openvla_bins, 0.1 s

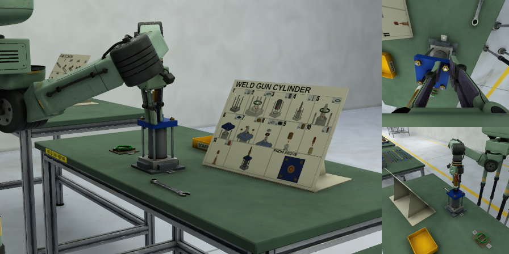R -106 -32 1622, 3 95 31, -73 24 -65, 19. Base. Camera 408, 0 -99 -17

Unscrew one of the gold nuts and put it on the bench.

127 128 128 129 149 135 39 128 128 128
